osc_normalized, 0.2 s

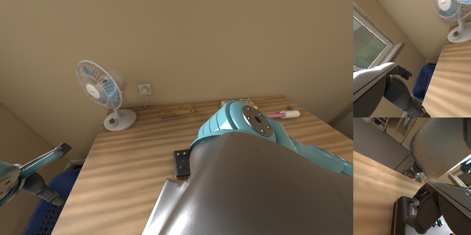R 43 -393 45, 0 7 -100, 0 100 7, 1, tips 18 35 105, 19 57 108, 6 45 62. L 471 -43 225, 0 0 -100, -100 0 0, 96, tips 15 12 123, 21 -106 124, 4 -106 125. Base. Head -68 42. Camera 122 -77 563, 28 -69 -67, -93 -38 0

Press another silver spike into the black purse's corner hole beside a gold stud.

[0.000, -0.002, 0.029, 0.000, 0.000, 0.000, 1.00, 0.000, 0.000, 0.000, 0.000, 0.000, 0.000, 0.000, 0.000, 0.000, 0.000, 0.000, 0.000, 0.000, 0.000, 0.000, -1.00, 0.000, 0.000, 0.000, 0.000, 0.000, 0.000, 0.000, 0.000, 0.000, 0.000, 0.000, 0.000, 0.000, 0.000]
